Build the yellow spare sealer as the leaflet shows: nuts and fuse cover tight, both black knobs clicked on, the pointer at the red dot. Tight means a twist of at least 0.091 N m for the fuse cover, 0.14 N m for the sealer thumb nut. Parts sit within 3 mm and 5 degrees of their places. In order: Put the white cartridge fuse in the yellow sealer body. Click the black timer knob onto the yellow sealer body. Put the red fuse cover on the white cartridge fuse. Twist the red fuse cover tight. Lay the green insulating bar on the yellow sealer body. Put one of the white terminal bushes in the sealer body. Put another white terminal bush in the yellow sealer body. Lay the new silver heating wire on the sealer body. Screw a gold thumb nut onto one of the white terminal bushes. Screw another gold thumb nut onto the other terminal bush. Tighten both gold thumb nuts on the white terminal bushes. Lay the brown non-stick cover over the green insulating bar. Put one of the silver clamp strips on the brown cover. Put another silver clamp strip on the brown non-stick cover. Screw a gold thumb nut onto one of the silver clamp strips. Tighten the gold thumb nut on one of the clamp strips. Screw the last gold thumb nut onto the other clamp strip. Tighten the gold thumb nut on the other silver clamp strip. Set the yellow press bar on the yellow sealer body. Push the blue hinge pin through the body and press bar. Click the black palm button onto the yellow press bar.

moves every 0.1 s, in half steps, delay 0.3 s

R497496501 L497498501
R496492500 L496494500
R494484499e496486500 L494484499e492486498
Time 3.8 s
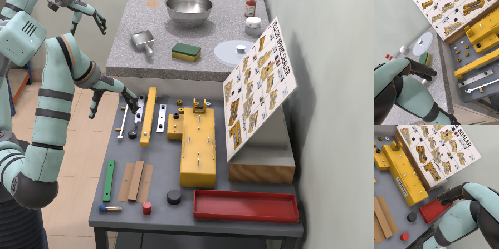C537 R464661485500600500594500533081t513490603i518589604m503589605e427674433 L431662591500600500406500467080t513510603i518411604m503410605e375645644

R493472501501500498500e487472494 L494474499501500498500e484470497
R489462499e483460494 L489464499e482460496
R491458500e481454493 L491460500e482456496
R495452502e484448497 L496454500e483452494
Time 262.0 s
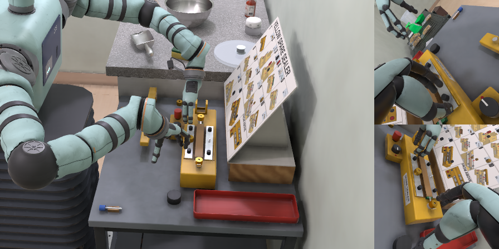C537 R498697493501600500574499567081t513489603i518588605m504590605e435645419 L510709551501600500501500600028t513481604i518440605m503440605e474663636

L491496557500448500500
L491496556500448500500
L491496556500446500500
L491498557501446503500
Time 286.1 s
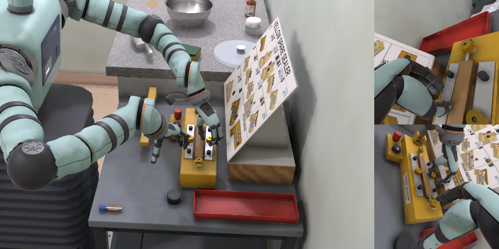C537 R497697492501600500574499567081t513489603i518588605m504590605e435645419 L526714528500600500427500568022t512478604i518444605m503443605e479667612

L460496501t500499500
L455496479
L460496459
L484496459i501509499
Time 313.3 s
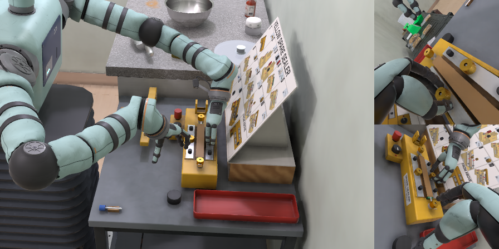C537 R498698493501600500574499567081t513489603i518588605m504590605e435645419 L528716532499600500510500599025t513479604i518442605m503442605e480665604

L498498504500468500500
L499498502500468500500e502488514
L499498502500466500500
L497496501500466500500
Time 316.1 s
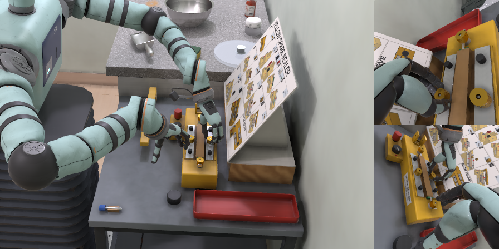C537 R498697493501600500574499567081t513489603i518588605m504590605e435645419 L527715531499600500436500577016t512474605i517445605m503446606e480661615

L497496501498538499500t502479491i499514495m501510496
L496496503500538500500t500485494i499509497m501507497
L496496503500538500500t498486495
L497496501500538500500
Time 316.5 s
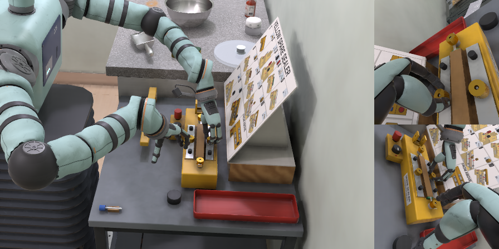C537 R498697493501600500574499567081t513489603i518588605m504590605e435645419 L527716531500600500455500589012t514472604i518447605m503447605e480662615

L497496501500538500500t496484494i500511496
L496496503500538500500t495485495i500510497
L496496503500538500500t494486495i500508498
L497496501501538498500t493485494i500509497m501507497
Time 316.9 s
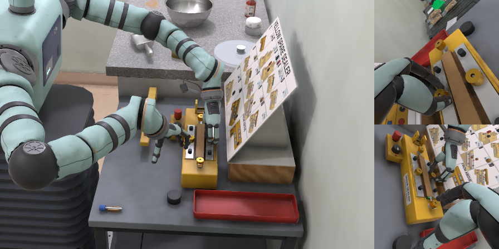C537 R498697493501600500574499567081t513489603i518588605m504590605e435645419 L527716531500600500483500598011t517472604i517447605m503448605e480664611

L499496502501538498500t493483493i500508497m501509497
L501496503500538500500t494481491i500509496m500509496
L501496503500528500500t498481491i500510496m500508497
L502496501501514498500t498480491i499510496m500509496
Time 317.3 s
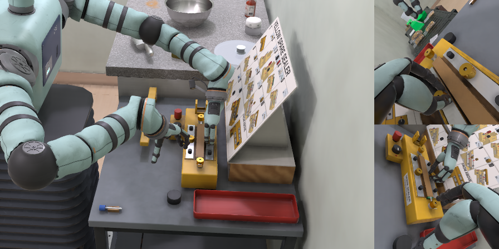C537 R498697493501600500574499567081t513489603i518588605m504590605e435645419 L526716531500600500511500599009t517470604i517450604m503447605e480665605

Lt497483493m501509497
hold
hold
Lt496486494i500509497m501509497
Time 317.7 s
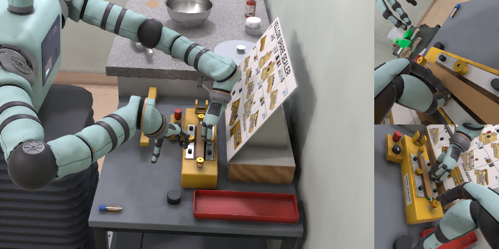C537 R498697493501600500574499567081t513489603i518588605m504590605e435645419 L526716531500600500532500595000t520464601i518454603m503449605e480664597

hold
L503496504
Lt495485493i499510496m501510496
L500494504t496488495i499508497m501508497
L496492505t494499499i499500499m501502498
L494492504t492512502i500491501m500495499
Lt492516503i500488502m500493500
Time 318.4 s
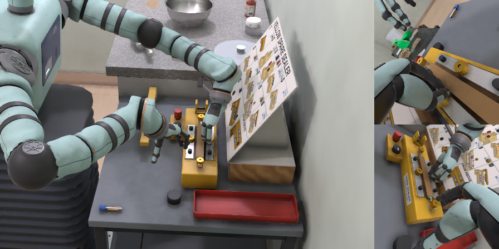C537 R498697493501600500574499567081t513489603i518588605m504590605e435645419 L526715531500600500533500595000t522462602i518454604m503450606e480663597

Lt491517502m500493500
Lt492514501i500490502m500496500
Lt495507500i499493501m500499500
Lt499500500i499493501
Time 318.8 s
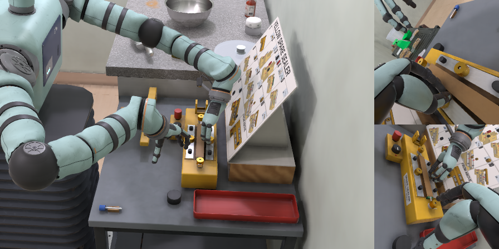C537 R498697493501600500574499567081t513489603i518588605m504590605e435645419 L526715531500600500532500595010t518470603i518450604m503446605e480664599

Lt501497500
L499502502t502497500
L501504503
L504506502500490500500
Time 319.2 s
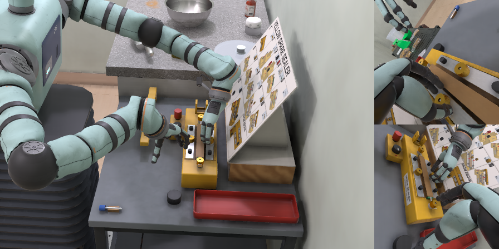C537 R498697493501600500574499567081t513489603i518588605m504590605e435645419 L526714531500600500532500595027t511482604i517442605m503442605e480663599

L502506501500474500500i500497500
L501506503503464499500
L501504503501462498500i500498500e503502541
L496496503500462500500i500502500
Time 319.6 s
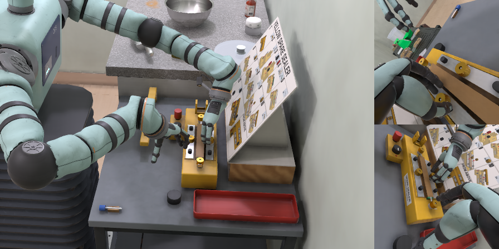C537 R497697493501600500574499567081t513489603i518588605m504590605e435645419 L526714531500600499529501596025t512479604i517441605m503442605e480663598

L494494504500462500500i500503500
L496496503498462499500i500503500
L498498504498462499500
L496498503500462500500i500501500
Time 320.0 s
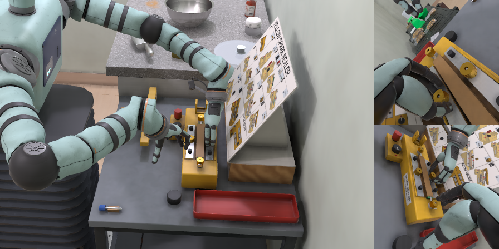C537 R498698493501600500574499567081t513489603i518588605m504590605e435645419 L527716531500600501502499600026t513479604i517439605m503442605e480664607

L497496501500462500500
L499496502500464500500
L497496501500464500500
L497496501500462500500
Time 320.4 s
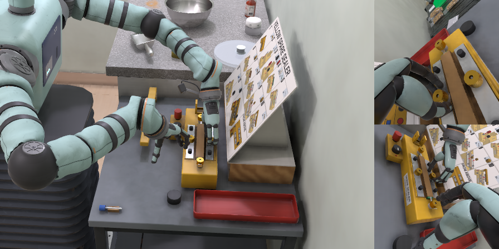C537 R498697493501600500574499567081t513489603i518588605m504590605e435645419 L526716531500600500473500596025t513479604i517442605m503442605e480663614

L496496500498462499500
L496496500498470499500
Lt504501501
Lt505502501
